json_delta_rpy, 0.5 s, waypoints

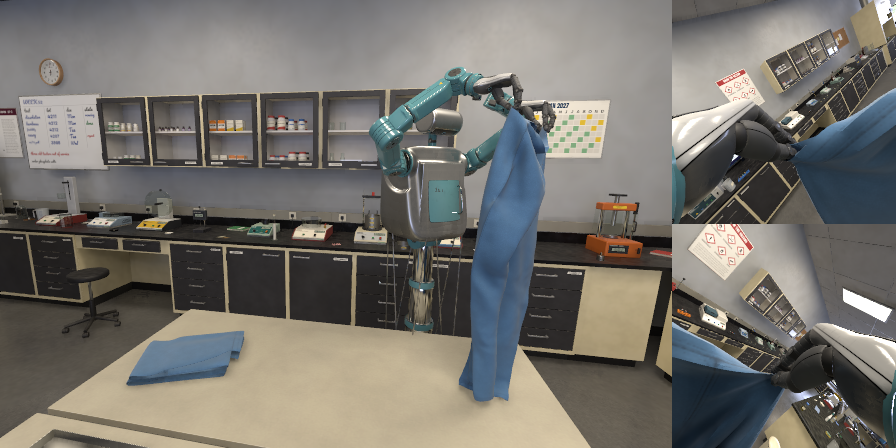R 542 -225 958, 56 5 -83, 82 10 56, 0, tips 14 37 125, 21 47 125, 2 47 125. L 502 9 917, 49 -7 -87, -83 -34 -44, 0, tips 15 -40 126, 23 -51 126, 6 -52 126. Base. Camera 1112 -1147 778, -85 49 -18, 49 87 1

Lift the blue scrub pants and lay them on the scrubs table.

{"right": {"position": {"x": 1.7, "y": -2.1, "z": 1.5}, "rotation": {"roll": 0.7, "pitch": -0.2, "yaw": 2.5}, "thumb": {"thumb_x": 4.8, "thumb_y": 30.7, "thumb_z": -13.7}, "index": {"index_x": -2.2, "index_y": -18.5, "index_z": -9.2}, "middle": {"middle_x": 3.2, "middle_y": -9.5, "middle_z": -5.7}}, "left": {"position": {"x": 1.0, "y": 1.1, "z": 30.1}, "rotation": {"roll": 11.2, "pitch": -6.6, "yaw": -4.2}, "thumb": {"thumb_x": 3.7, "thumb_y": -34.4, "thumb_z": -15.7}, "index": {"index_x": -4.7, "index_y": 20.8, "index_z": -9.7}, "middle": {"middle_x": -0.8, "middle_y": 10.6, "middle_z": -6.2}}, "base": {"forward": -0.1, "left": -0.2, "turn_left": 0.0}}
